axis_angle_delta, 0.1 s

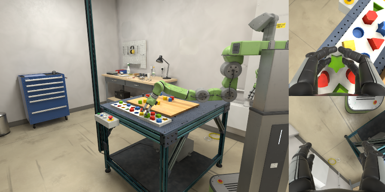R 451 -364 89, 0 0 -100, 0 100 0, 126, tips 18 -74 147, 18 74 147, -18 74 147, -18 -74 147. L 268 770 61, 15 48 -87, 95 -30 0, 1, tips 18 10 143, 18 -7 141, -18 -21 146, -18 20 146. Base. Camera -969 904 523, 96 -11 -25, -11 -99 -1

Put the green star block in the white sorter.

right position: 0.0 0.0 0.0; rotation: 0.70 -0.71 0.02 0.1
left position: 0.1 -0.1 -0.7; gripper: 1.3; thumb: 0.0 0.7 0.3; index: 0.0 -0.9 0.4; middle: 0.0 0.5 -0.1; ring: 0.0 -0.5 -0.1
base: 0.0 0.0 0.0
